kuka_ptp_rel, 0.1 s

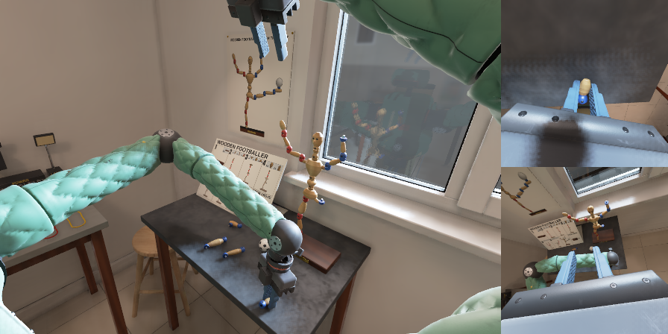R joints 128 37 -71 106 -82 97 -110, 624 -74 647, 61 19 -77, 12 -98 -15, 32. L joints 100 16 -106 107 103 -77 69, 619 -115 14, -14 5 -99, -31 -95 0, 19. Torso joints 470. Camera 216 -413 630, 66 64 -39, 70 -72 2

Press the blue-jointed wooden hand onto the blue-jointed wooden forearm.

L: PTP_REL {A1 0.15, A2 0.05, A3 0.18, A4 0.04, A5 0.18, A6 -0.18, A7 0.00}
L: GRIP(0.0)
